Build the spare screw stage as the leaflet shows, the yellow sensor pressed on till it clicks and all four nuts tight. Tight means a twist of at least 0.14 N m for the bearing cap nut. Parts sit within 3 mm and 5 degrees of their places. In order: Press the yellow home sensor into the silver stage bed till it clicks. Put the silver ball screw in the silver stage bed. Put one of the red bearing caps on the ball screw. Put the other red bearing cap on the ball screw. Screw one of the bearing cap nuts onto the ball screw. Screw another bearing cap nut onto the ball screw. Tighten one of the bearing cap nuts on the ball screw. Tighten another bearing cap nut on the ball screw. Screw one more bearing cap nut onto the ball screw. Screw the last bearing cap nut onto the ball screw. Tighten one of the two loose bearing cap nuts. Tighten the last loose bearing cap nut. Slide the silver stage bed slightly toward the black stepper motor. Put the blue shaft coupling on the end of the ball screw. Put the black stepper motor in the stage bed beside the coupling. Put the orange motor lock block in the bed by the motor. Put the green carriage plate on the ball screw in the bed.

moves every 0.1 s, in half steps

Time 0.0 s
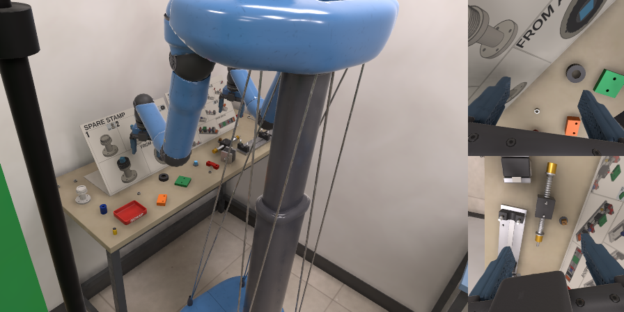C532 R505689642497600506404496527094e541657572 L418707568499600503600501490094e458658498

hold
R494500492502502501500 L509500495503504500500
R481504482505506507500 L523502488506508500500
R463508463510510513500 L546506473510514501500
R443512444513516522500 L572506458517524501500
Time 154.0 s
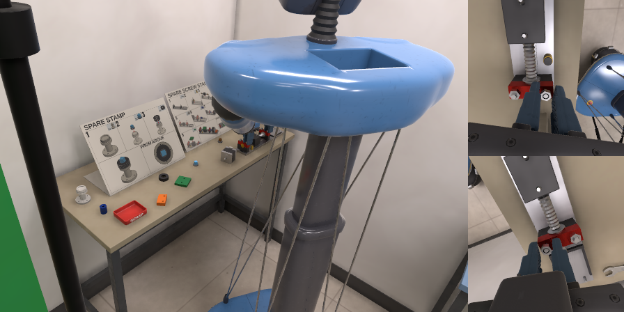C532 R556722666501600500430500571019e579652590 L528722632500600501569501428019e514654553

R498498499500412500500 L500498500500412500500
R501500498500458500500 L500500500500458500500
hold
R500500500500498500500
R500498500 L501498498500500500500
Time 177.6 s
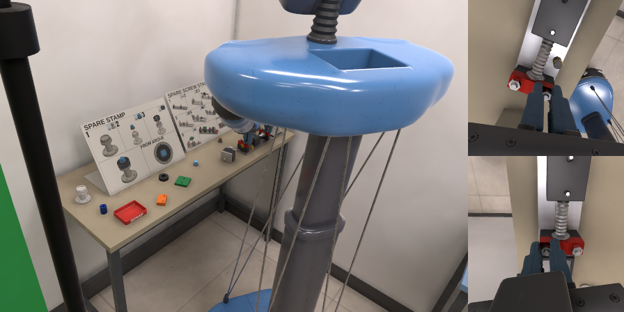C532 R556723666500600500412500548013e579651590 L528723632499600501587501451012e514654553

R500498500
R500498500500506500500 L501500498500508500500
R500498500500546500500 L501500498500546500500
R500498500500588500500 L501500498500586500500
R500498500500604500500 L501500498500604500500
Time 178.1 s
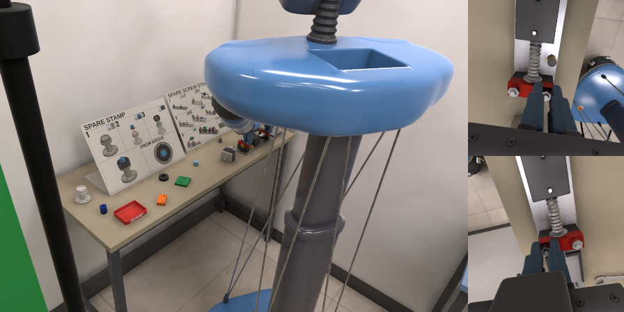C532 R556723666500600499433500575012e579651590 L528723632500600501565501424012e514655553

R500498500501608498500 L500500500500608500500
R500498500500608500500 L500500500500610500500
R500498500500608500500 L500500500500610500500
R501498498500610500500 L500500500500608500500
R501498498500610500500 L499500502500608500500
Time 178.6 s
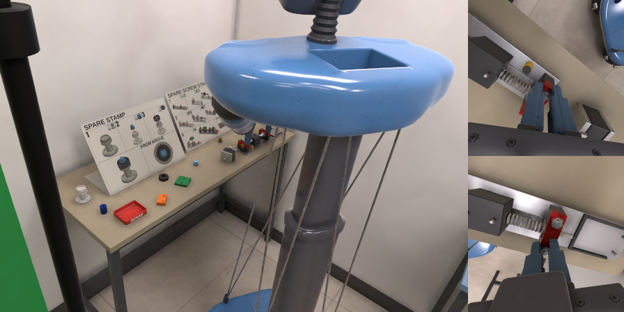C532 R556723666500600500530500595012e579651590 L528723631500600500468500405012e514654553

R501498498500608500500 L499500502500610500500
R501498498500608500500 L499500502503610499500
R501498498498608499500 L501500503503608499500
R501498498498608499500 L501500503501608498500
R501498498500608500500 L501500503501608498500
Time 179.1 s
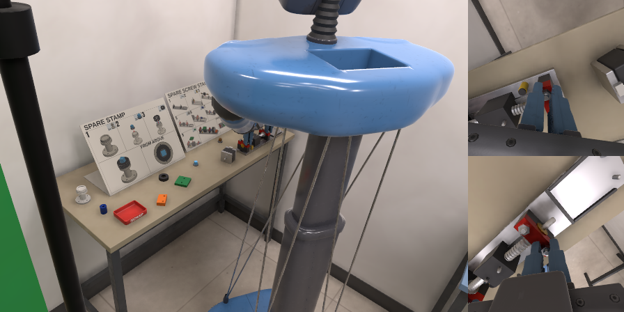C532 R556723666500600500597500523012e579651590 L528723631500600499402500479012e514654553

R499498497499608502500 L501500503501610498500
R499498497499610502500 L503500503501610498500
R499498497499610502500 L503500503501608498500
R499498497500608500500 L503500503501608498500
R499496497499608502500 L503500503501610498500
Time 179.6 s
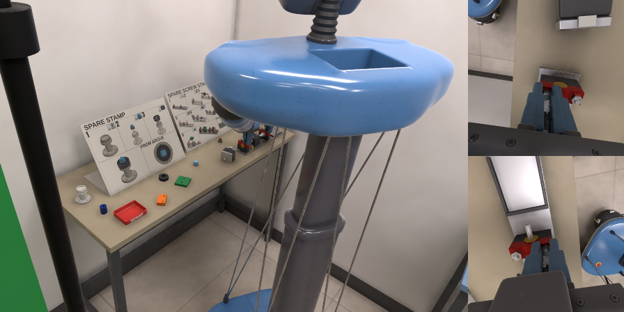C532 R557723666500600501569500428012e580652590 L527723631500600499432501573012e514653554

R499496497499608502500 L504500501501610498500
R498496499499604502500 L506500502501606498500
R498496499500586500500 L506500502501588498500
R498496499500568500500 L506500502501568498500
R498496499499560502500 L504500499501560498500
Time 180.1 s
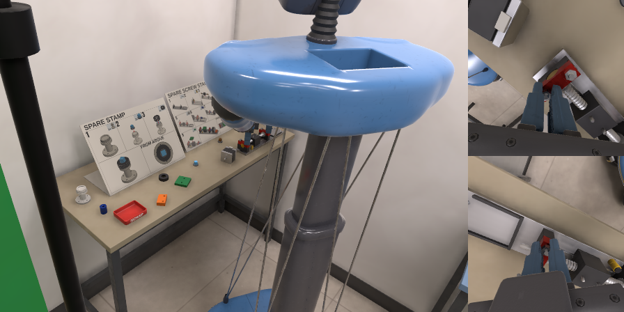C532 R557723666500600500489500401012e580652590 L527723631499600499513501599012e514653554

R498496499499558502500 L504500499501558498500
R498496499500558500500 L504500499501558498500
R498496499500556500500 L504500499500556500500
R498496499502534501500 L504500499500536500500
R500496500500512500500
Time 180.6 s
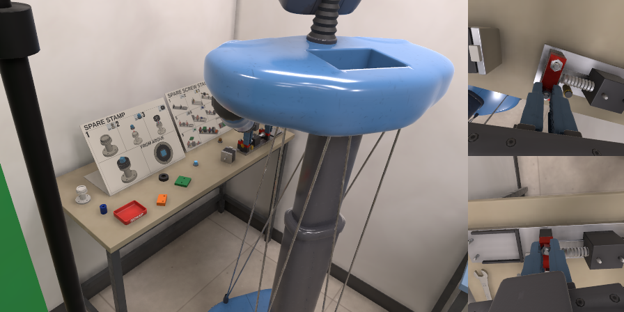C532 R556723666500600500446500416013e580652590 L528723632499600499557502582013e514653554

R500496500500504500500
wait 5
R500494500
hold
hold
L501498498500500500500
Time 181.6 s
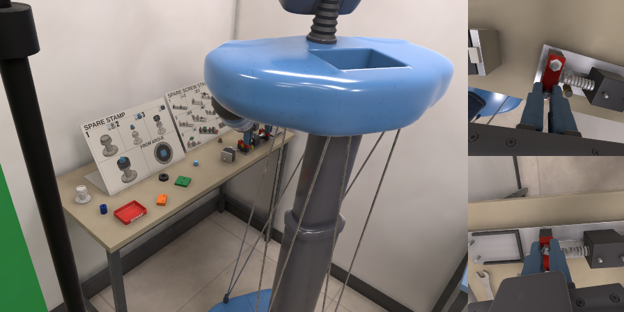C532 R556723666500600500445500417013e580652590 L528723632499600499558502582013e514653554

hold
hold
hold
R500494500500500500510 L501498498500500500510
R500494500500500500508 L501498498500500500508
hold
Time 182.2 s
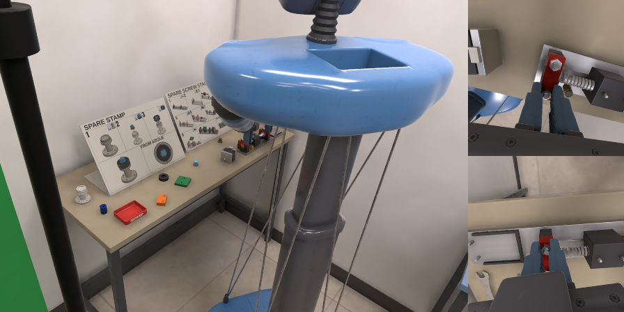C532 R556723666500600500445500417014e579652590 L528723631499600499557502582022e514653554

hold
L500500500
R501502496
R501496498 L500494500
R501484498 L502482501501500498500
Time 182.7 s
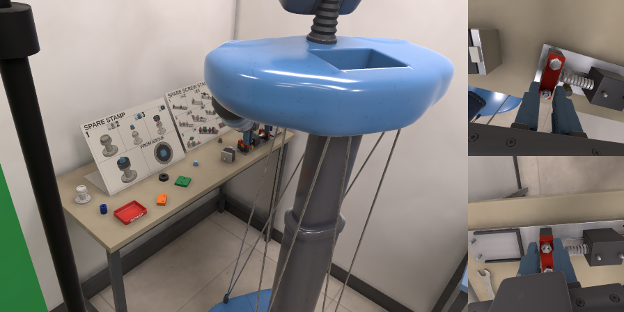C532 R556721666500600500445500417021e580652590 L528722632499600499557502582021e514653554

R500472500503492499500 L496472494503492499500
R496468499506474496500 L478468479507476498500
R493470495508458490500 L462468465510460497513
R491480497510444484500 L444476450511444493500
R488492498511432481500 L431488439512432490500
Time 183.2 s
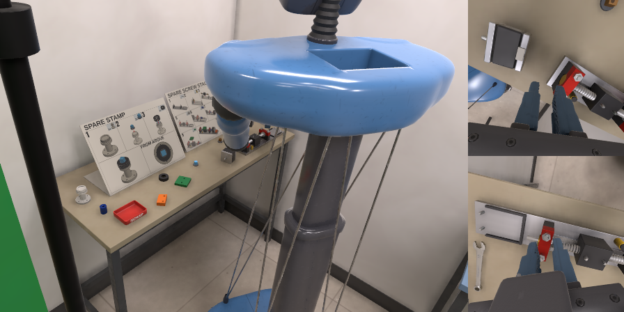C532 R555714666507599509479510403021e578656586 L518714623502600508526492596021e509667543

R487498500511424476500 L425496432514422486500
R487500500508418471500 L417494425513414483500
R487500502506414466540 L411494418512408479500
R485504499506412462540 L409494418513406475500
R485512499503422463540 L409494418510408472500
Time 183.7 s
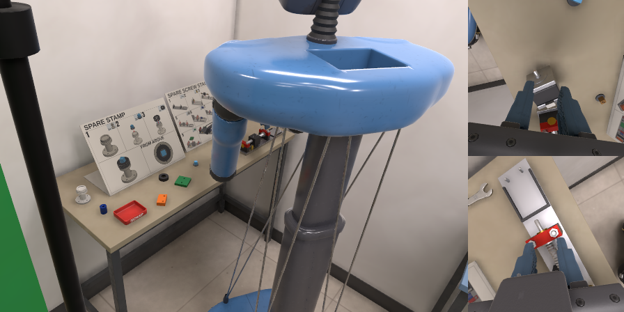C532 R551715666523593527558509419038e573662579 L494712602508597525444484581034e498685517

R490530498499440468540 L409492418510410467500
R494538500499460478540 L408492420509410465500
R498534499500482489500 L410494420507410462500
R500522500 L410496420507412458500
R500508500 L411498418506414455500
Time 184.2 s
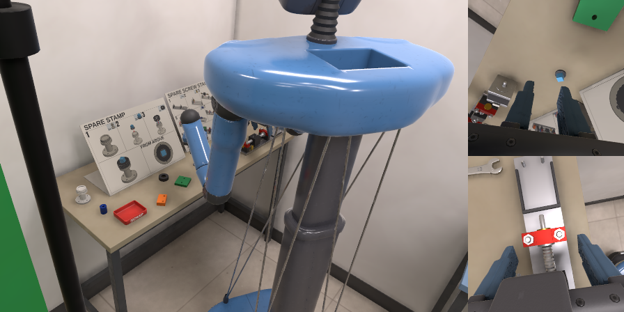C532 R550723666529590533576499435085e570664576 L469711580515590542401511510034e494692493

L409500418505416453500
L410502420504418448500
L410506420503420446500
L410508420500424442500
L409512418499426440500
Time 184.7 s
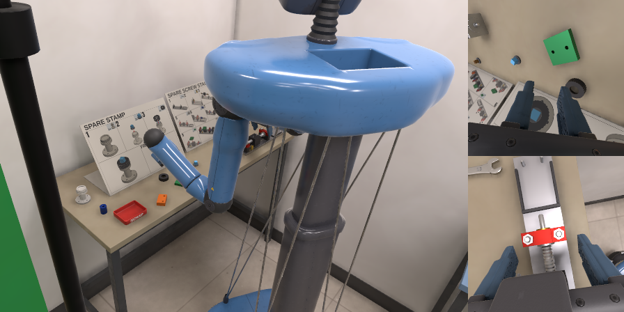C532 R550723666528590533576500435085e571664576 L444712558521579557439556445034e495693483

L408514420499426438500
L408516420498430435500
L408516420497432433500
L409516418496436430500
L409516418494438428500
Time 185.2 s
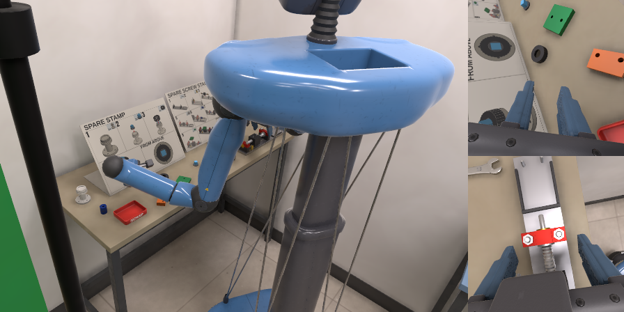C532 R550723666528590533576500435085e571664576 L419716536526565571525567430034e484692483

L409516418494440423500
L409516418493444421500
L408514420492448423500
L411512423491452424500
L427510433492462433500
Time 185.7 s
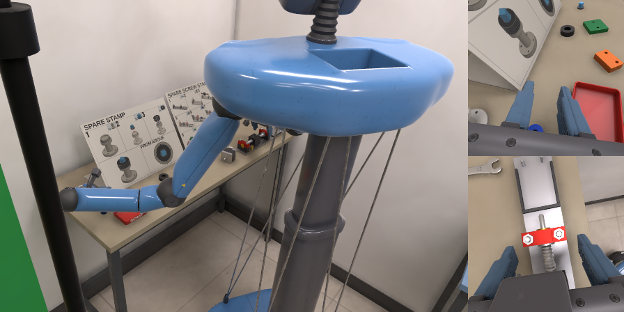C532 R550723666528590533576500435085e571664576 L395720514531549582589517457034e458683476

L450508452494474453500
L471504474495484473500
L490500492
hold
L500500500
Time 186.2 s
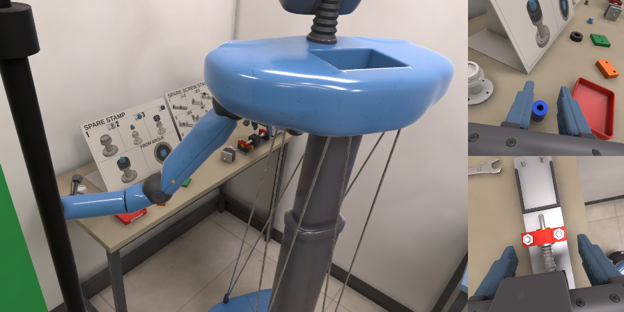C532 R550723666528590533576500435085e571664576 L389721509531545584594500466034e448676472

hold
hold
hold
hold
R500502500
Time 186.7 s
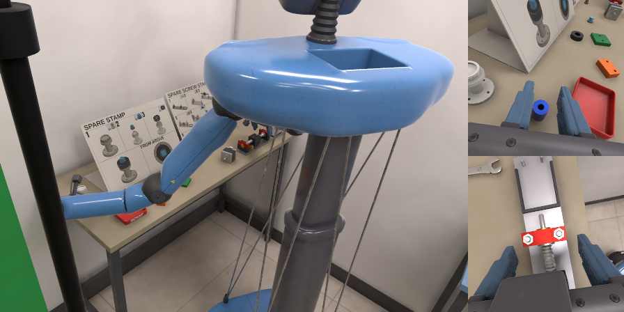C532 R550723666528590533576500435085e571664576 L389721509531546584594500466034e448676472

hold
hold
R500500500
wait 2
R502506501
R501514498
R501526498499498502500
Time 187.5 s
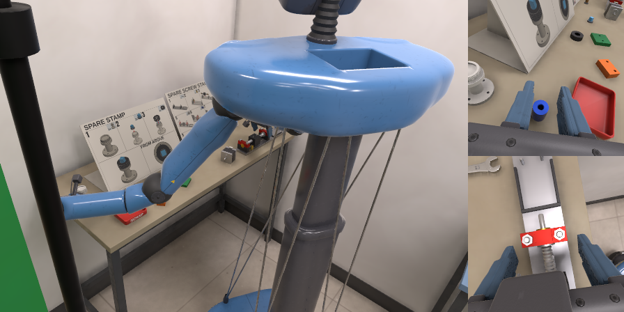C532 R550724666528590533576500435085e570664576 L389721509531546583594500466034e448676472

R500538500
R500538500
R498534499
R500524500
R500514500
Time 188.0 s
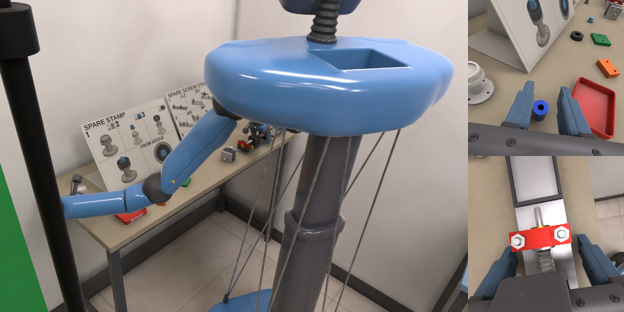C532 R550734666528590533577500436085e570662578 L389721509531546583594500466034e448676472

R500506500
hold
hold
R500500500500500500460
R500500500500500500460
R500498500500500500460
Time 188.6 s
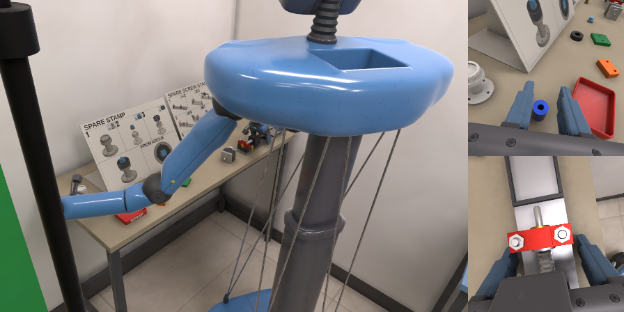C532 R550735666527590533577500436076e570661578 L389721509531546583594500466034e448676472

R501498498500500500460
R500500500502500501490
R500500500502500501490
R500500500502500501490
hold
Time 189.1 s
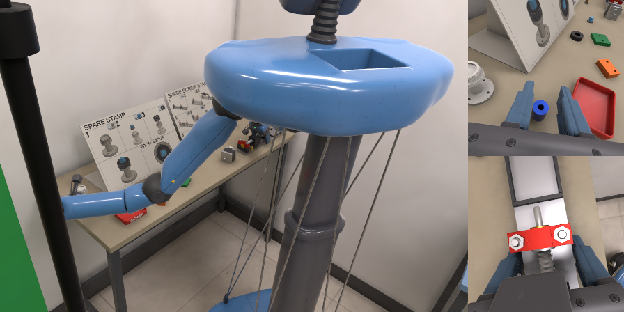C532 R550735666528590533577500436070e570661578 L389721509531546583594500466034e448676472

hold
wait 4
R497500497
R494500493
R488500485
R483500477
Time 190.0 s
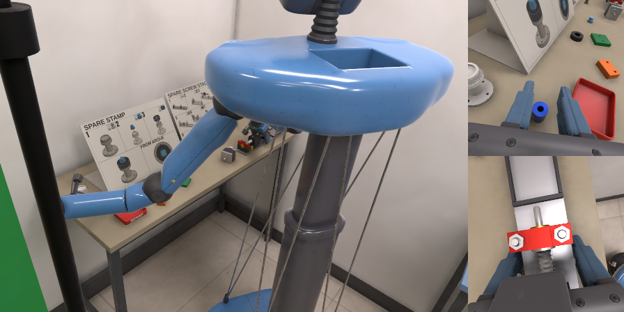C532 R549735665528590533577500436070e570662577 L389721510531546583594500465034e448676472

R479500471
R476500472
R476500472
R477500475
R483500481
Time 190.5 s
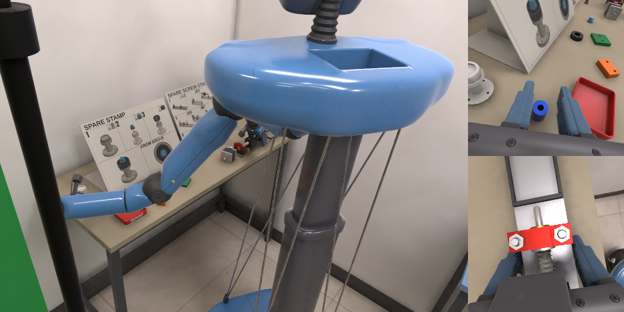C532 R545735659528590533577500436070e569666572 L389721509531546583594500466034e448676472

R488500487
hold
R491500490
hold
L499500497
L499502497
L497510497
